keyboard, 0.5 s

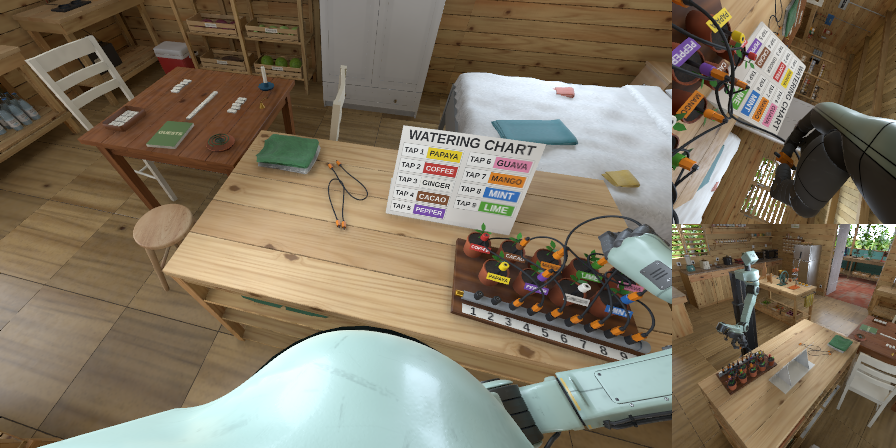R 626 468 313, 66 28 69, -72 -4 70, 2, tips 22 40 129, 25 68 131, 8 54 76, -14 52 67. Base. Camera 1575, 0 79 61, 100 0 0

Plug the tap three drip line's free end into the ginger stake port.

> d17 f25 s6 i2 q3 l2 x2
